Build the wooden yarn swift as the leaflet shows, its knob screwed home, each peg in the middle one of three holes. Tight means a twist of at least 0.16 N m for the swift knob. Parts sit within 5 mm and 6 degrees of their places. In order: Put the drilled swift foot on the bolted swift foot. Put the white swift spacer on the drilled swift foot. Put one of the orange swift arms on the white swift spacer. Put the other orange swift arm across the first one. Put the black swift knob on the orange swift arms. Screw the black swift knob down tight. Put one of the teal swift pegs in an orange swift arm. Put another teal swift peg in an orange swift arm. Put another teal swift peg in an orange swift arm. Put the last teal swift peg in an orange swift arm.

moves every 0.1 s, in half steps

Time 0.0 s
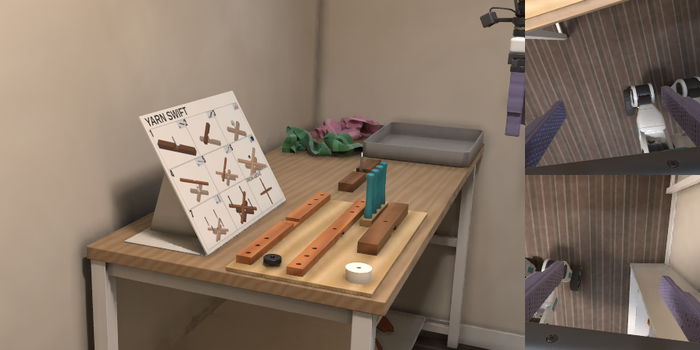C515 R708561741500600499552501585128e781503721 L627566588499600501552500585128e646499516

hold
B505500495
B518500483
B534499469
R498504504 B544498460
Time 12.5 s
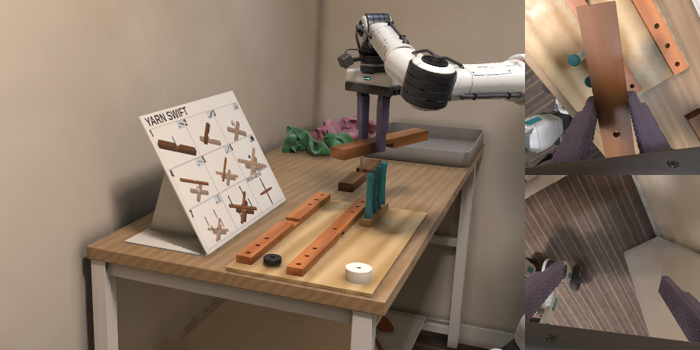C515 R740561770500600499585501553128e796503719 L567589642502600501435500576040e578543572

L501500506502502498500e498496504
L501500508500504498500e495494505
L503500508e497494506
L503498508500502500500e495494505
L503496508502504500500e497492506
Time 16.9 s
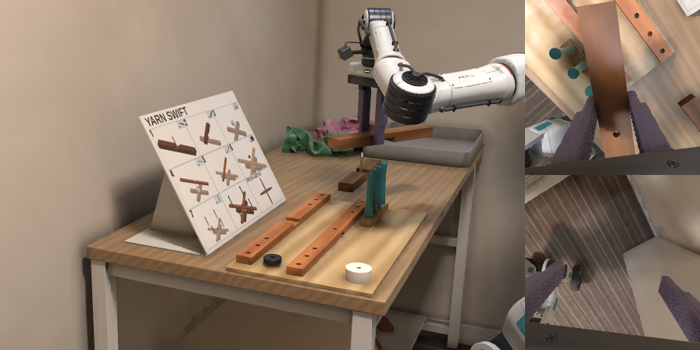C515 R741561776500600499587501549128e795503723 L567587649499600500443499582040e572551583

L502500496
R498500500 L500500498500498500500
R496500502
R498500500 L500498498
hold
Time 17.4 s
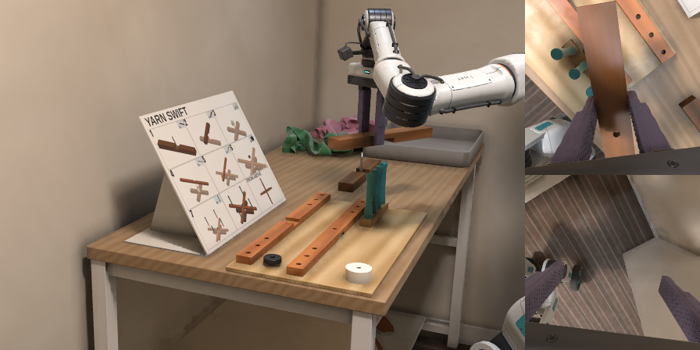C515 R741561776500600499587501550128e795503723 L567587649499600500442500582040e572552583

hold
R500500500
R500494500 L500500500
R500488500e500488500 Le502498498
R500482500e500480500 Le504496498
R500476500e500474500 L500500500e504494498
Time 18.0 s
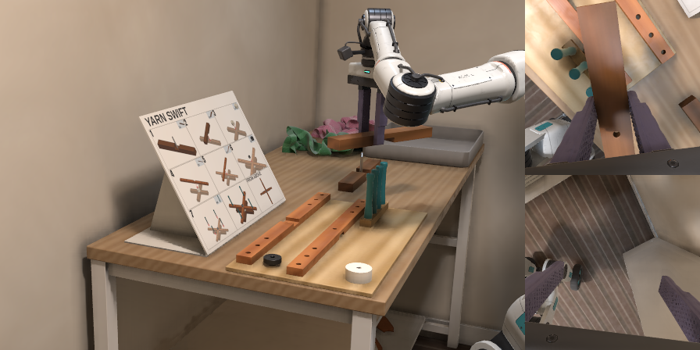C515 R741559776500600499587501550128e795501723 L567587649499600500442499582040e572552583

R500472500e500470500 Le506494497
R500466500e500466500 Le508492497
R500464500e500464500 Le508492497
R500462500e500462500 Le508490497
R500460500e500460500 Le511488495
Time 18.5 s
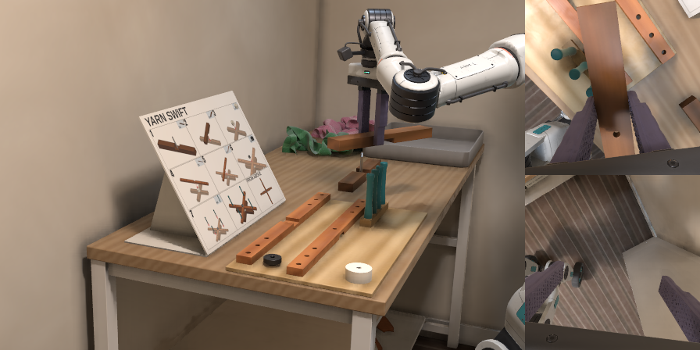C515 R741549776500600499587501550128e795491723 L567587649499600500442500582040e574549582

R500460500e500460500 Le511484495
R500462500e502462500 Le511482495
R500466500e502464500 Le511482495
R502470500e500468500 Le509484495
R502476500e500474500 L500498500e506488497
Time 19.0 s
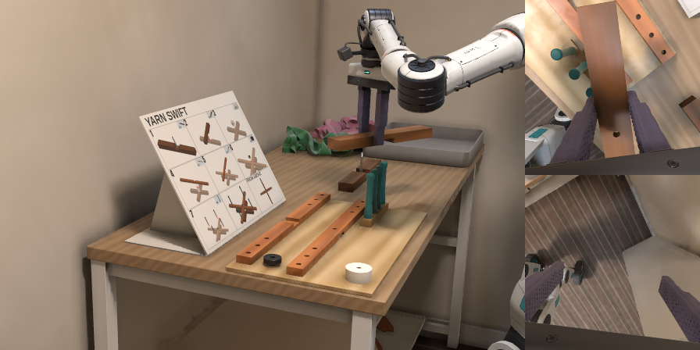C515 R741539776500600499587501550128e795481723 L567587649499600500442500582040e577545581

R500480500e500480500 Le504490498
R500486500e500486500 L500496500
hold
hold
hold
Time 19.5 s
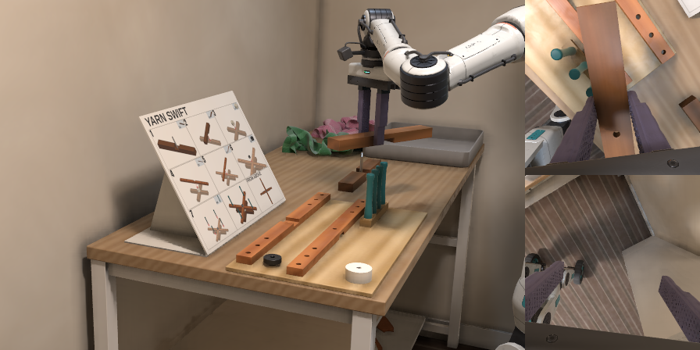C515 R741536776500600499587501550128e795478723 L567587649499600500442500582040e578543580

L500498500
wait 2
Le502512504
Le505526511
Le506534515
L500502514500504500500
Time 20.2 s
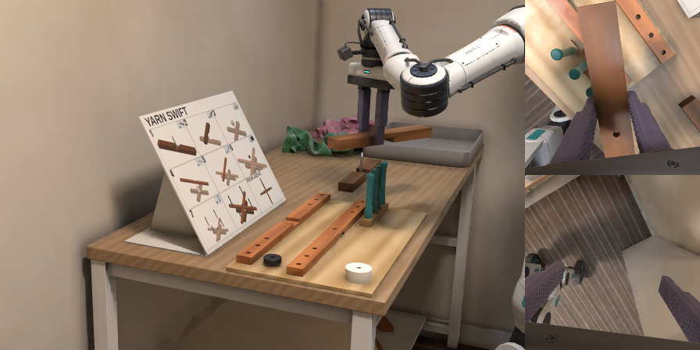C515 R741536776500600499587501550128e795478723 L567587649499600500442499582040e579548582

L501506540500514500500e470448515
L500508554500518500500
L500510554502518498500
L500510554504518498500e481500544
L500510554502518500500e488530553
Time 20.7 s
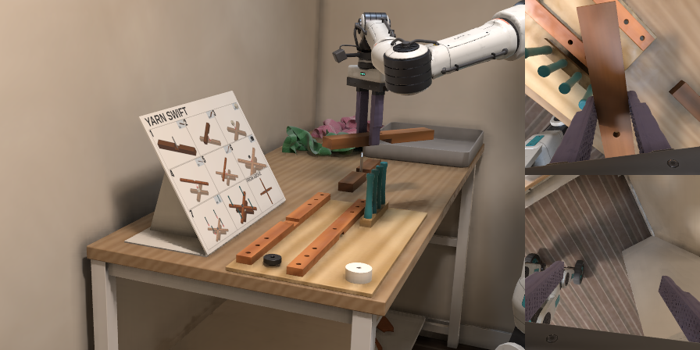C515 R741536776500600499587501550128e795478723 L566590661499600500455500589040e571539590

L502514569502524500500e490544571
L503520591502532500500e487536589
L502524605500536500500e486520601
L501522611502536500500e488502599
L501522609502536500500e496502598
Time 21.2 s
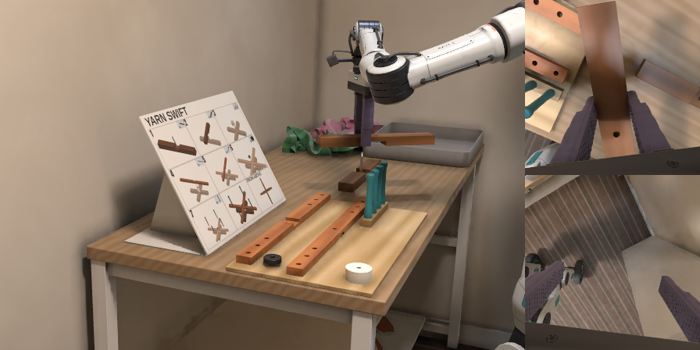C515 R741536776500600499587501550128e795478723 L566596686499600499483501599040e568546615

L500522607502538500500
L502524607502538500500
L502524605504536500500
L502524605504536500500
L502526605502536500500
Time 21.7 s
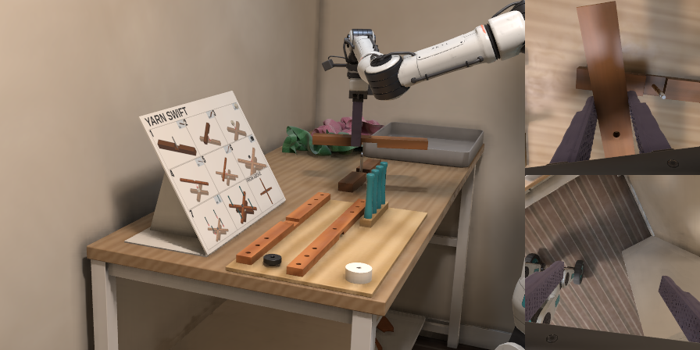C515 R741536776500600499587501550128e795478723 L566602715499600500518500598040e573548643

L501530597502532500500
L500532585502528500500
L497528558502520500500
L499522528502510500500
L499518510
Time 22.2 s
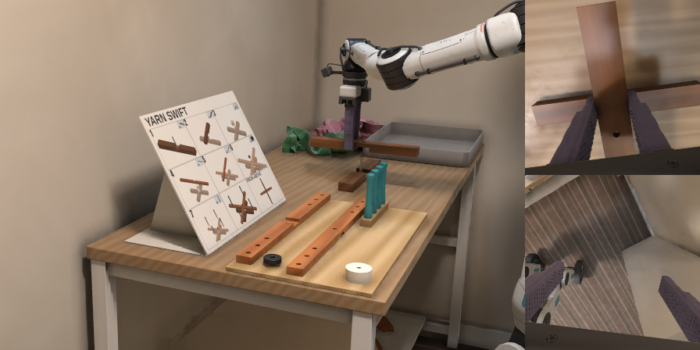C515 R741536776500600499587501550128e795478723 L565609734499600500540500592040e582546662

L500512504
L500506502
L500504500
L500502500
hold
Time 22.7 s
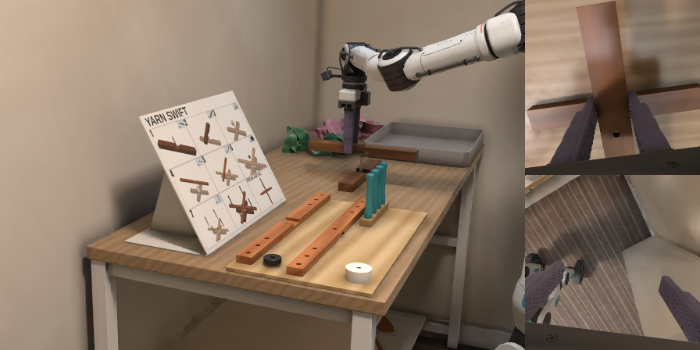C515 R741536776500600499587501550128e795478723 L565612735499600500540500592040e583546663

hold
hold
L500500500
L498504500
L498506500
L498506500
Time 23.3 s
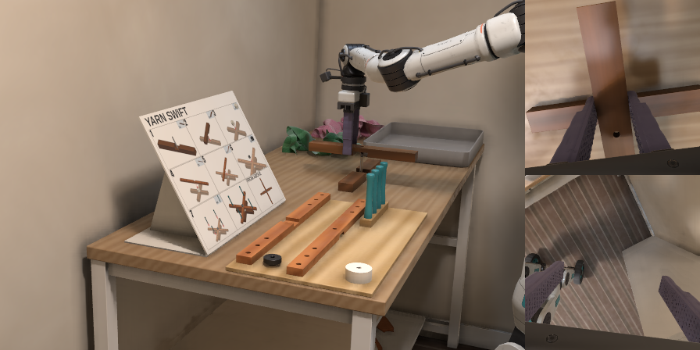C515 R741536776500600499587501550128e795478723 L564613735499600501540500592040e583547663

L500504498
L502504498
L500502500
L500502500
L500504500500500498500
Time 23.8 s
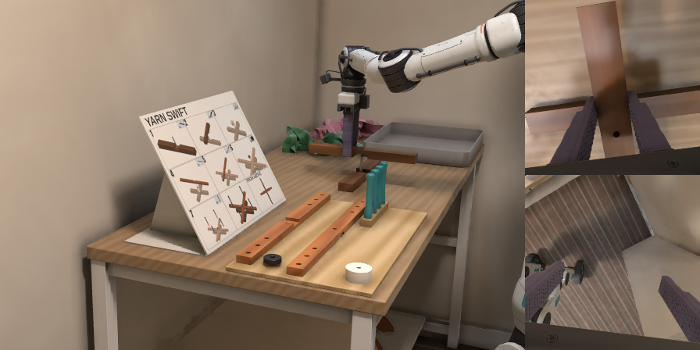C515 R741536776500600499587501550128e795478723 L565614735499600501540500592040e583547663

L498508500502500496500
L498508500503500494500
L498508500503500494500
L498510500502500496500
L498510498
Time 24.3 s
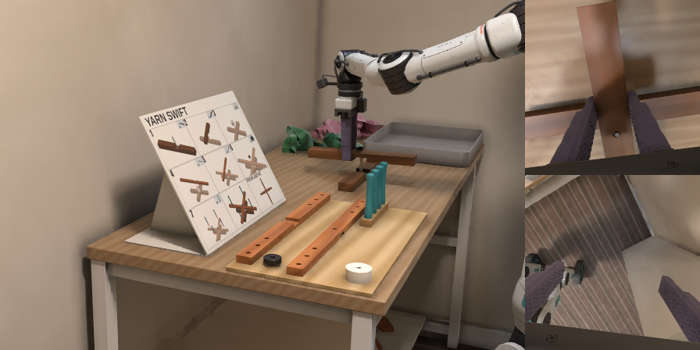C515 R741536776500600499587501550128e795478723 L564617735504600503540496592040e583548662

L500508498
L500504500
L502504500
L504502502
L506502503
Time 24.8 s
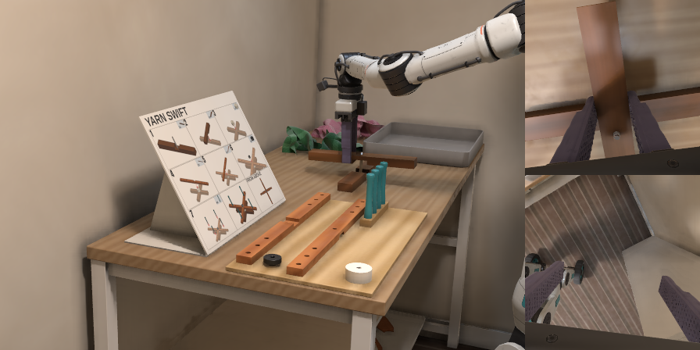C515 R741536776500600499587501550128e795478723 L564618735503600503540496592040e583549662

L508502503
L506504501
L500506498498500502500
L496508498497500506500
L496508500497500506500
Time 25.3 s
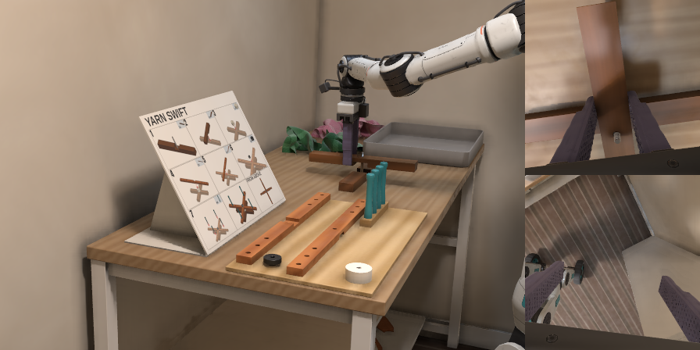C515 R741536776500600499587501550128e795478723 L565620735501600502540498592040e584549663

L498510500498500504500
L498510500
L498510500
L498510500
L500512500
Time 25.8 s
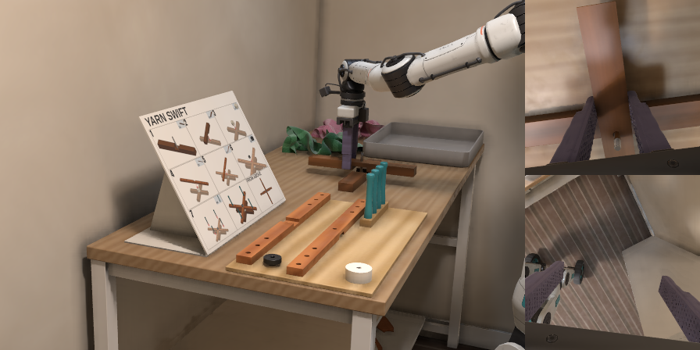C515 R741536776500600499587501550128e795478723 L564623735499600501540500592040e585550664

L500512502502500496500
L500512502503500494500
L500512502503500492500
L502512502
L500510502
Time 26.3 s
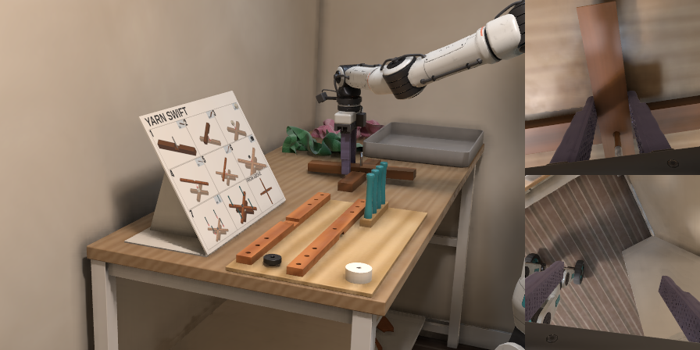C515 R741536776500600499587501550128e795478723 L564627735504600503540496592040e586551664

L500508502
L500506500
L502502498
L502502496
L503500494
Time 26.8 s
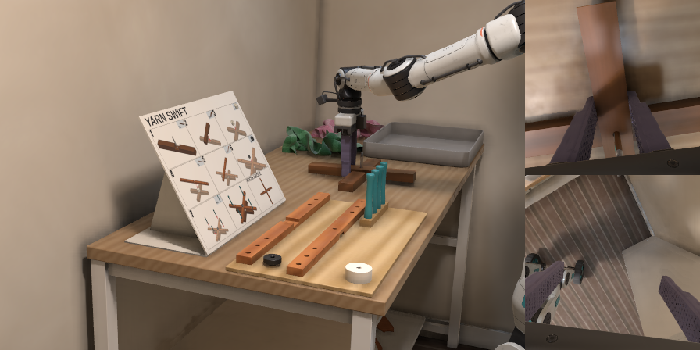C515 R741536776500600499587501550128e795478723 L565628735504600503540496592040e586552664

L503500494
L500502496
L500506500498500504500
L498506502497500506500
L498504504497500506500
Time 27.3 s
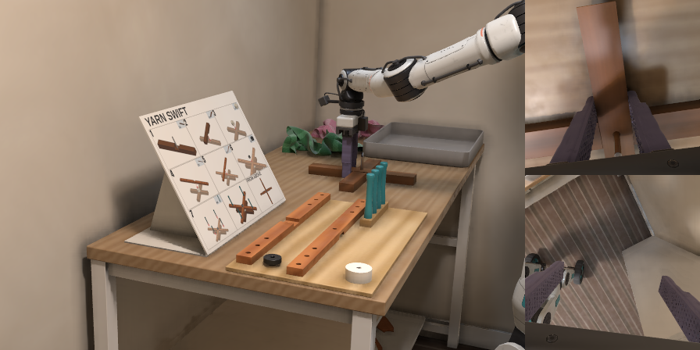C515 R741536776500600499587501550128e795478723 L565629734501600501540499592040e587552664

L498502502
L500502502500500502500
hold
L500502500
hold
hold
L500500500
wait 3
L500500500500500500514
L500500500500500500513
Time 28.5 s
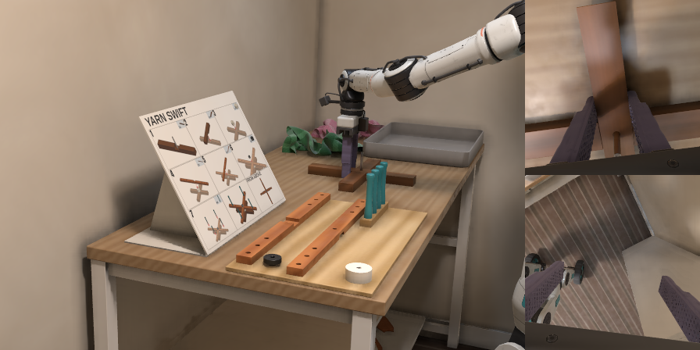C515 R741536776500600499587501550128e795478723 L565629735499600501540500592040e587552665

hold
hold
hold
hold
L500498500
L500480502
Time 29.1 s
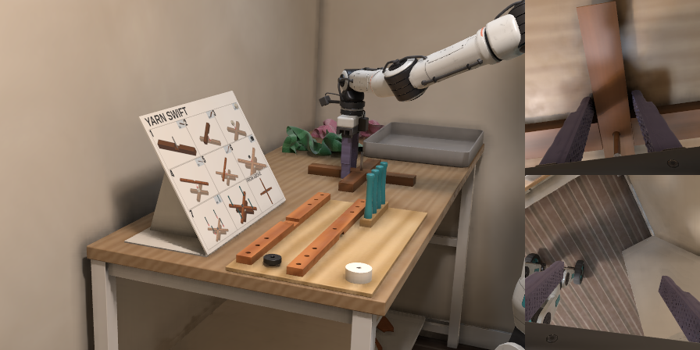C515 R741536776500600499587501550128e795478723 L565629735499600501540500592053e587552665

L502460500
L500454486500502500500
L494458467500504500504
L487468440500508500500
L482476415500510498500
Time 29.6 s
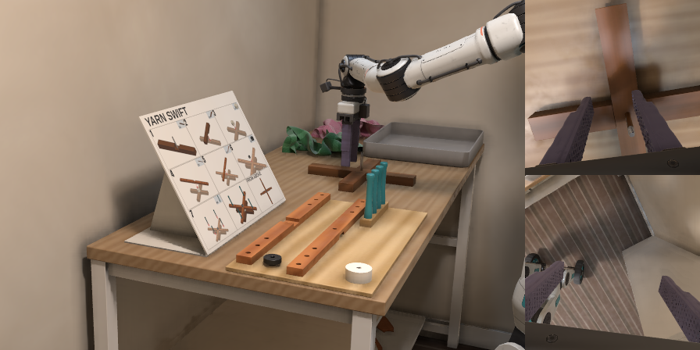C515 R741536776500600499587501550128e795478723 L564619730499600501542499591053e580552655

L480486399498512498500
L478492395498514498505
L476498396498514498500
L472500398498512498500e473482400
L474500396498512500500
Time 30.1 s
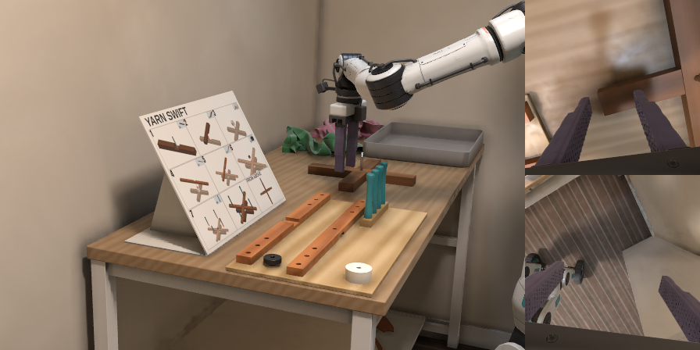C515 R741536776500600499587501550128e795478723 L557616700499600501553499585058e570551627

L478498393498512500500
L480498393500514498500
L478500393500514498500
L479500391498512498500
L478498393498512500500
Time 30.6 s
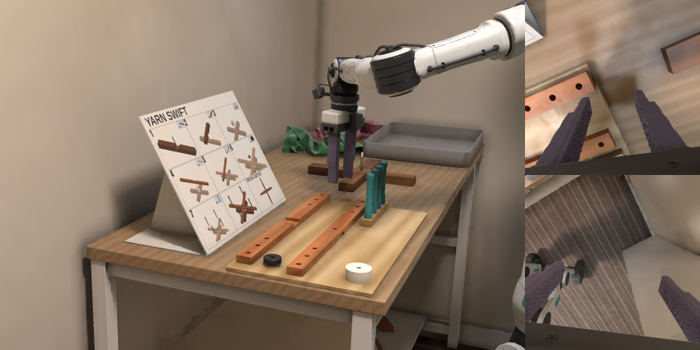C515 R741536776500600499587501550128e795478723 L551616674499600502563499578058e568539599

L480500393498512500500
L480502395498512498505
L480502395500512498500
L482502393500514500500
L483500391500514500500
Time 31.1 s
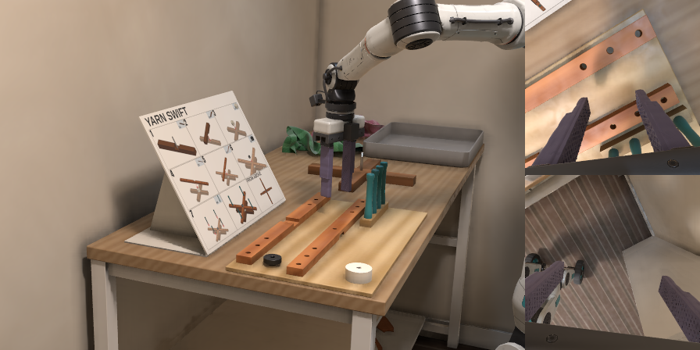C515 R741536776500600499587501550128e795478723 L545616645500600501571499570062e572513581

L485496389500512500500e529416473
L489496390498512500500e531432475
L493498390498512500500
L495500391500512500500
L497500391500512500500
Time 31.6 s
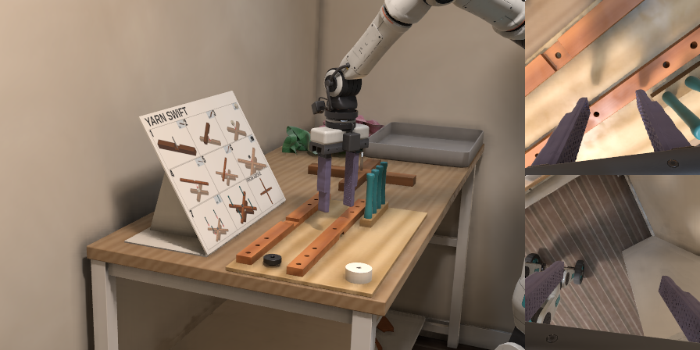C515 R741536776500600499587501550128e795478723 L542616615499600501579500561063e581494575

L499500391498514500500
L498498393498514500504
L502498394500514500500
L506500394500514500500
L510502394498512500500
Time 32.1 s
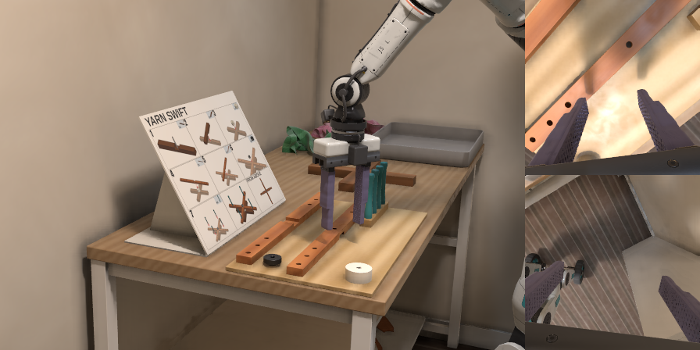C515 R741536776500600499587501550128e795478723 L542616585500600502586500551067e589490568

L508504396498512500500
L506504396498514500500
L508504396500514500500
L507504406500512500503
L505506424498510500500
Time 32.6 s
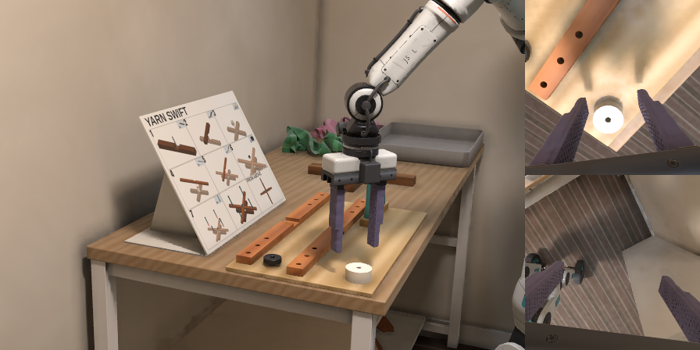C515 R741536776500600499587501550128e795478723 L545617557500600502592499540067e598494559

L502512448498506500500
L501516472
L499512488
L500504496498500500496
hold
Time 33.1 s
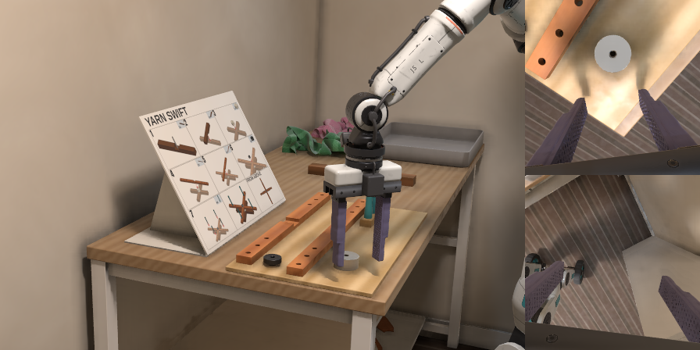C515 R741536776500600499587501550128e795478723 L545619547500600501593499537070e598498557

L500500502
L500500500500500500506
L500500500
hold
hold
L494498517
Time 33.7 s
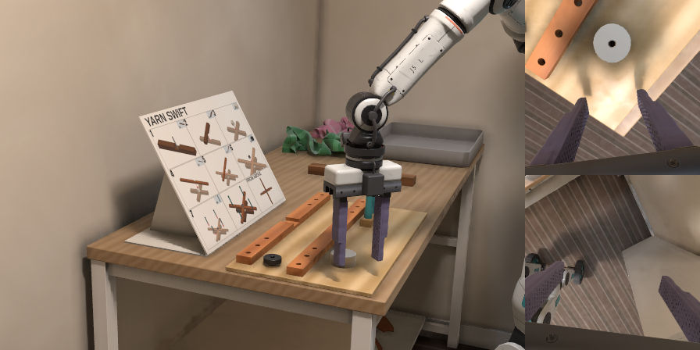C515 R741536776500600499587501550128e795478723 L545619548500600501593499537066e598498557

L490498537
L489496555
L489494563
L489494557
L488498547
